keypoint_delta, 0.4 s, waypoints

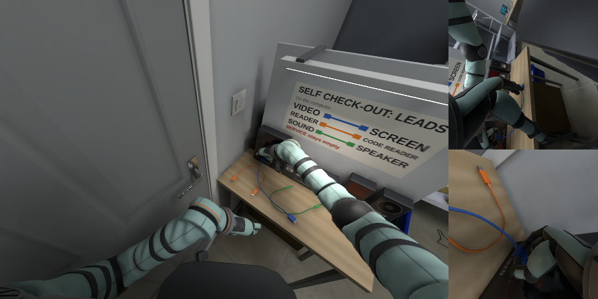R 206 601 529, 22 94 28, -79 0 62, 9, tips 17 23 91, 17 52 92, 5 38 53. L 50 519 170, 2 95 31, -100 0 7, 81, tips 13 10 103, 18 -89 104, 3 -90 105. Base. Camera 655, 0 71 71, 100 0 0

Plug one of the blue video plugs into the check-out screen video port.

R502500505494499506509499494t499519490i502481488m500500500 L500500501499500499499500499 B500500500
